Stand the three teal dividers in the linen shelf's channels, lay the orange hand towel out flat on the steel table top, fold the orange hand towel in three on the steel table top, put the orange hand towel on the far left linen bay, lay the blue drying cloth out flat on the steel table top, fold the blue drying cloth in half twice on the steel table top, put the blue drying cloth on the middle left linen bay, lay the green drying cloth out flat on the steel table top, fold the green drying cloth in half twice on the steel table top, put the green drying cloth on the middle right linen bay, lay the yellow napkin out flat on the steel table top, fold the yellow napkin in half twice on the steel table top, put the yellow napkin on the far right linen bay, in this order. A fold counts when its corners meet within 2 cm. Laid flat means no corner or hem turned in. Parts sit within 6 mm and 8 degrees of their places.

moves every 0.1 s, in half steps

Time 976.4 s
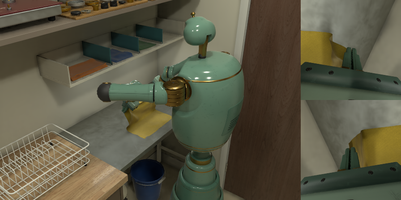C529 R505731695460586531568551447002e585676720 L457732642461587531432450553002e447659565

L497502497502502500500
L499502496508504498500
L499502494514508497500
L497502495515510496500
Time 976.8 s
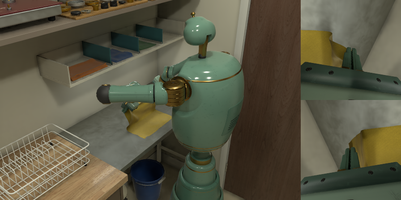C529 R505731695460586531568551447002e585676720 L457732642464585538433448553002e446661561

L496502493519512495500
L498502492521514495500
L499502494521512493500
L499500494519510493500
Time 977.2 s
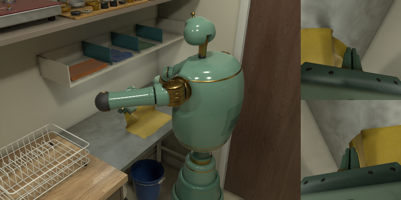C529 R505731695460586531568551447002e585676720 L457733642473580553435444551002e446665550

L499500494515510496500
L497500495510508498500
L497500495506502499500
hold
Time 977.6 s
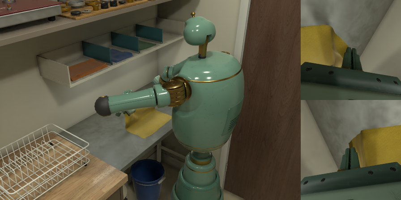C529 R505731695460586531568551447002e585676720 L457732642478576561436441550002e446666544

hold
hold
hold
R507502502 L499504490498500500500
R510504499 L505506486
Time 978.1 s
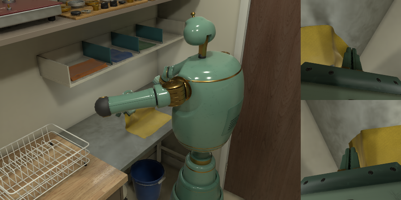C529 R505731695459586531568551447002e585677720 L458733641479576562436441550002e447667543

R513506495 L510508483500500498500
R516506492502502500500 L511508479501500498500
R518508491502502501500 L514512476501502498500
R520510489 L516516473
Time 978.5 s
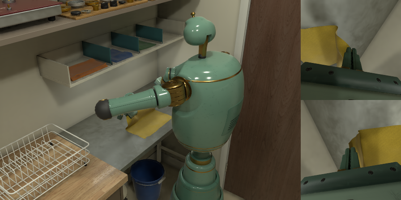C529 R507733692458586531567552447002e586678720 L461735638481575563436442550002e447668540

R522512488504502501500 L516518475
R522512490 L516518475
R523514492 L514520476500498502500
R521514493504500501500 L513522478
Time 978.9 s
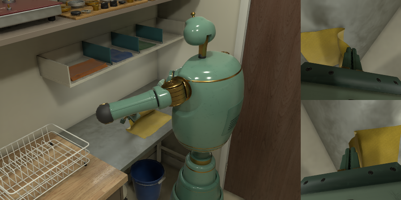C529 R511735689457585532567553448002e588680720 L465739634481575564436441550002e448672537

R523518492 L512522481500498502500
R523524492504502501500e507508496 L510522481501498504500
R519528493e505512495 L510522481
R519530493504502501500 L510524481499498504500
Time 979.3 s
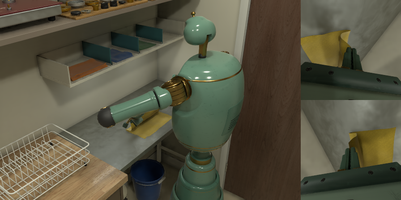C529 R515740686456584533566555448002e589682719 L469743631480574565437440549002e450676535

R519530493 L510526483501498504500
R519528493504502501500 L508522483
R521526495 L508522482501500504500
R521526495 L510522481e505512495
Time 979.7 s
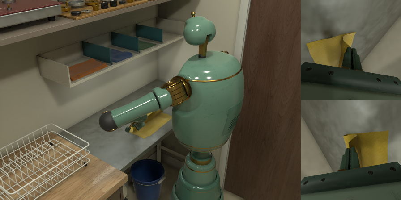C529 R518746684455582534565556449002e591687717 L471748629479572566438438548002e452680534

R519524495504500499500 L508522483e503510497
R516520498 L507518486499498502500
R514516498 L505514486
R512514499502502500500 L503512487
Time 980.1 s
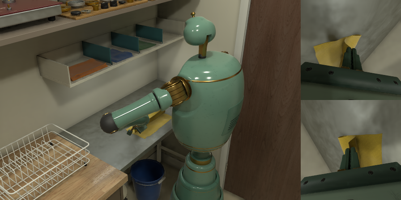C529 R520750682454582534565557450002e593689716 L474752627479572566439438548002e452682533

hold
hold
R505500505504502499500
L494502493500498502500
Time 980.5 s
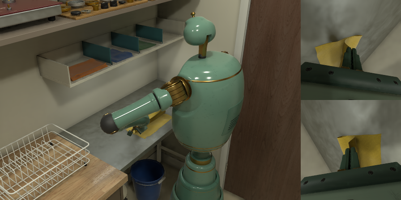C529 R520750682454582534564558450002e593690716 L474752627478572566439437548002e453683533

R505502505
hold
L497500495
R507502504 L498502492
R511506501 L499506490497496503500
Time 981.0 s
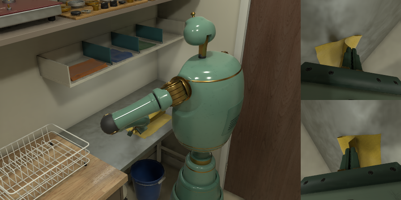C529 R520751682454582534564558450002e593690716 L474752627478571566439437548002e453683533

R515510500504502499500 L503510489
R516512498504502501500 L507510488
R518514497 L507510488497496503500
R520516497504502501500 L507512486
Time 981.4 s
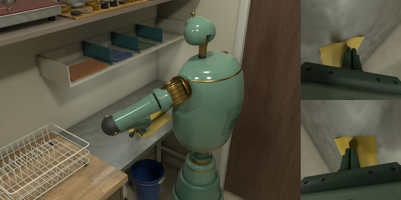C529 R523753680453581535564559450002e594692715 L476754626476572565439437548002e454686533

R520518497504502501500 L509514487497496503500
R517518496504502501500 L509516485497496503500
R515520496 L507516486497496505500
R514520497 L505512486497496505500
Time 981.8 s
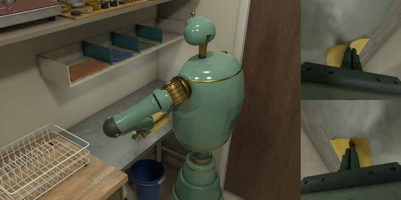C529 R525756679451579536563561451002e596695713 L478757624475573564439437548002e455689534

R514518498504502499500 L503512487
R514516498504502501500e503504495 L503512489499496502500
R513514501e501502498 L503512489499496504500
R509510502 L501510489
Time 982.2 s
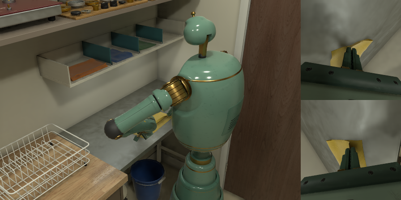C529 R527760677450578537562562451002e596696712 L480760623472572563439436547002e457691534

R507506502
hold
R505502505
hold
R505500505501500498506 L497500495496498501514
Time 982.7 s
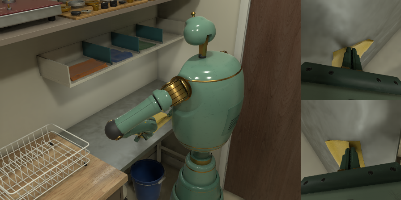C529 R527761677451578537562562451002e596697712 L480760623472572563440435547002e457692534

L499500494496498501506
R504498499499502496507 L503498497496498499497
R503498497497502497500 L503498497495498497500
R503498497497500497506 L503496497495498497507
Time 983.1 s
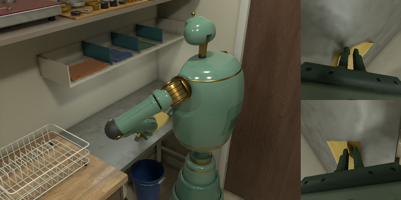C529 R528761677453580537563560451013e596696712 L480760622471574560439437548013e457691534

R503498497497500497500 L501496498496498499500
R501496498497500497500 L501496498496498499500
hold
L502498500
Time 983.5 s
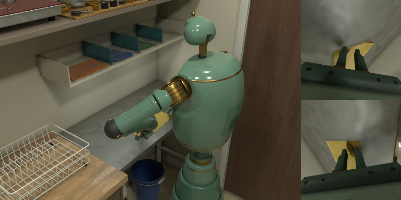C529 R529760677454582536564558450019e596696713 L481759621471576558437440549020e456691535

hold
hold
R502502501493500489504 L500498500487498491500
R502502501485500481500 L500498500477496483506
R502504501482500478500 L502498501474496480500e479470538
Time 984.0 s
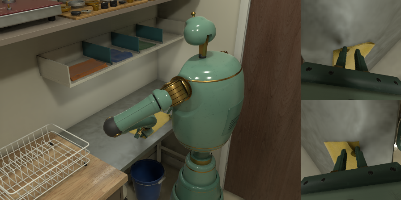C529 R529760677460586531568551447023e595694714 L481759621476582551433448553026e455689538

R506504499481500476500 L504498499472494480500
R509504496479500474500 L506500500470496481500
R511504495479500474505 L507502502470496481500
R513502495482500478500 L509502504469496483500
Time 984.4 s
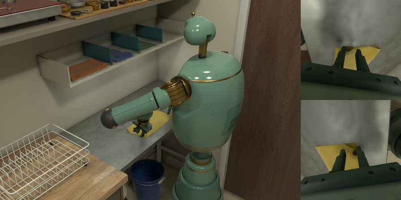C529 R531762677477596518575529441028e592689716 L482759621487594532425470559026e451684547

R515502492485500481500 L511504501470496487504
R516502490488500485500 L515506500475498490500
R515500488489500488500 L515508496481498490500
R517500487491500488500 L516508492484498494500
